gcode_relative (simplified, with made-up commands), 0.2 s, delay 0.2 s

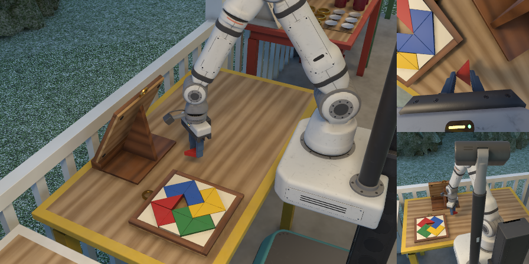R 434 153 75, 0 -1 -100, 80 -61 0, 33. Base. Camera -35 1140 960, 34 -73 -60, -91 -42 -1

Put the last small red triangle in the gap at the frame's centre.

G91 G1 X-10.1 Y38.3 Z-0.3 A0.3 B0.1 C6.9 S29.6
